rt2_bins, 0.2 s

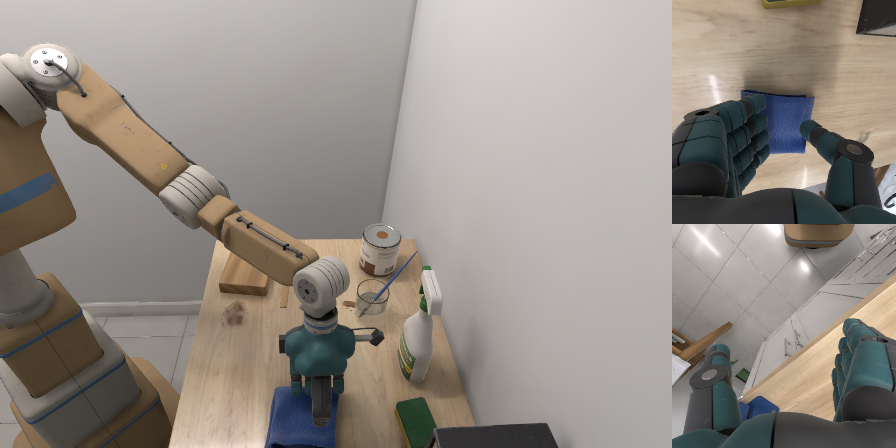R 660 -242 1107, 0 0 -100, 0 100 0, 156, tips 0 -96 181, 43 93 184, 14 93 184, -14 93 184, -43 93 184. L 727 288 993, 18 -18 -97, 70 -67 25, 47, tips 0 37 180, 43 -35 184, 14 -35 184, -14 -35 184, -43 -35 184. Camera 982 -21 1757, -48 61 -63, 75 65 6

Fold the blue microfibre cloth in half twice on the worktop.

0 128 128 128 128 128 128 0 128 128 128 128 128 128 128 128 128 128 128 128 128 128 128 125 131 141 131 130 128 157 128 129 128 128 127 128 128 127 128 128 127 128 128 127 128
